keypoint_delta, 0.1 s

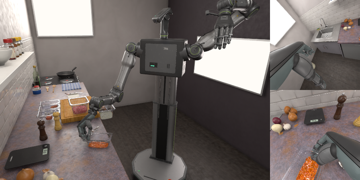R -312 677 1034, 30 76 -57, -95 29 -11, 1, tips 19 45 147, 24 65 148, 5 62 149, -15 60 144, -33 62 130. L 457 86 1044, 0 100 0, 39 0 92, 114, tips 18 13 147, 25 -124 148, 5 -124 149, -15 -125 145, -33 -123 122. Camera 722, 0 32 95, 100 0 0

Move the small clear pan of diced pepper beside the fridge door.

R500500500505498500496501499t500499500i500501500m500501500r500501500l500501500 L500500500500500500500500500
